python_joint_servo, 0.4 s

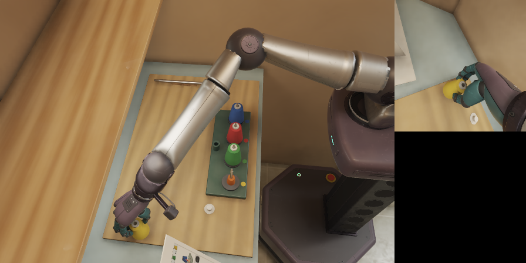R joints 2 80 57 66 98 -30 -153, 668 330 868, 0 0 -100, 77 64 0, 34, tips 15 24 124, 24 73 125, 6 72 125, -10 40 59, -21 40 54. Torso joints 745. Base. Camera 419 578 1758, 11 -54 -83, -99 -13 -5
arm.servo_j([0.042, 1.391, 0.990, 1.144, 1.710, -0.527, -2.676])
arm.gripper.move(0.034)
arm.move_thumb(0.015, 0.024, 0.124)
arm.move_index(0.024, 0.073, 0.125)
arm.move_middle(0.006, 0.072, 0.125)
arm.move_ring(-0.010, 0.040, 0.059)
arm.move_little(-0.021, 0.040, 0.054)
torso.move(0.745)
base.move(0.000, 0.000, 0.000)

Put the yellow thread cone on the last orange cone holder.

arm.servo_j([0.053, 1.361, 1.014, 1.157, 1.731, -0.557, -2.690])
arm.gripper.move(0.019)
arm.move_thumb(0.016, 0.039, 0.120)
arm.move_index(0.023, 0.063, 0.123)
arm.move_middle(0.006, 0.064, 0.122)
arm.move_ring(-0.011, 0.042, 0.057)
arm.move_little(-0.021, 0.041, 0.052)
